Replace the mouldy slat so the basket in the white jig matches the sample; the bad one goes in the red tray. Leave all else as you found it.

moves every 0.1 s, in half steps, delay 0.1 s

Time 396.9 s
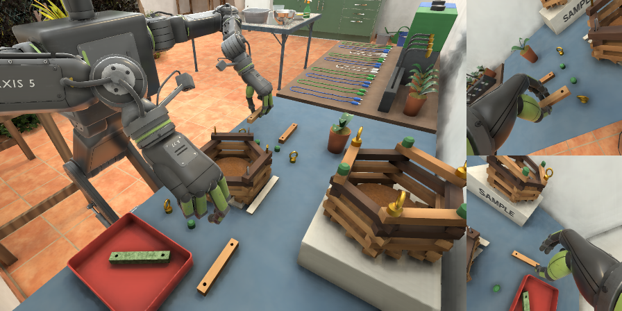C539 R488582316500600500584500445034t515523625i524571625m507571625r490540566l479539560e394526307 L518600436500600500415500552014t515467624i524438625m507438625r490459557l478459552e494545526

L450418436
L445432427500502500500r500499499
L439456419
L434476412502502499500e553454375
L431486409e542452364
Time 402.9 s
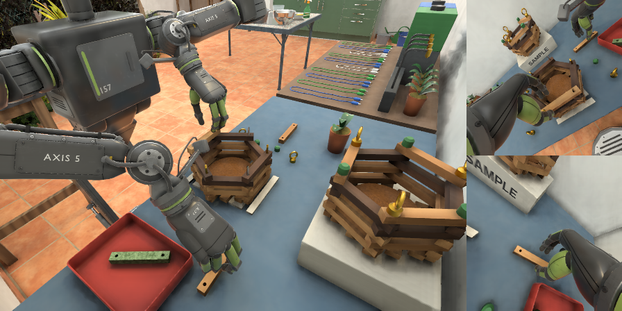C539 R492612310500600501584500445034t515522625i524571625m507571625r490540566l479539560e400539306 L486584392500600501423499563034t515478625i524429625m506428625r490459561l479461557e513528470

L566484588498522501500r500502503e488518658
L566484588497522499500r500500502
L565484586500524500500r500500502
L564482584500524500500
L565480581500524500500
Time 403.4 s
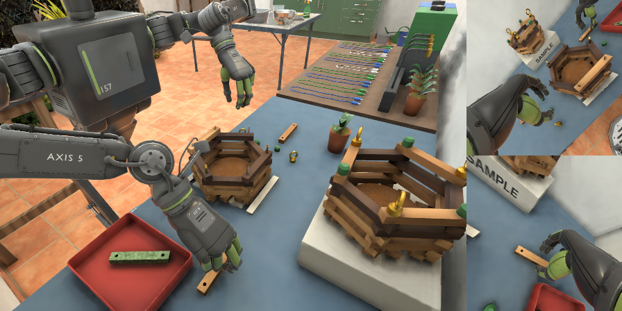C539 R493612310500600500584500445034t515522625i524571625m507571625r490540566l479539560e400539306 L505580416500600500438500579034t515478625i524429625m506428625r490460566l478461559e504536511

L566478583500524500500
L564478584499524498500
L563476580499522498500
L555478573500520500500
L547480563502518499500
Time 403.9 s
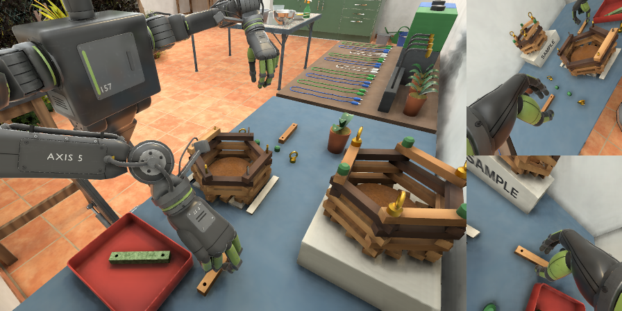C539 R493611310500600500584500445034t515522625i524571625m507571625r490540566l479539560e401539306 L523574439499600499456500590034t515478625i524429625m506429625r490460566l478461559e490544531

L532486543501514497500
L519490525499508498500
R497498499 L506494510
L501496502502502499500
L497498499
